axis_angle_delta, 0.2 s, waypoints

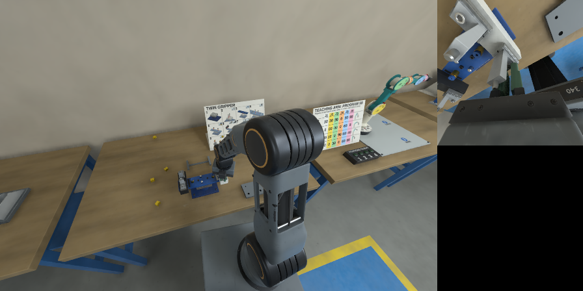R 392 63 146, 0 0 -100, -37 -93 0, 8. Base. Head -10 46. Camera 19 153 763, 68 -12 -72, -17 -98 0

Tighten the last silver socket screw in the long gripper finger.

position: 0.0 0.0 0.0; rotation: -0.26 0.19 -0.95 0.1; gripper: 2.3
base: 0.0 0.0 0.0
head: 0.1 0.0
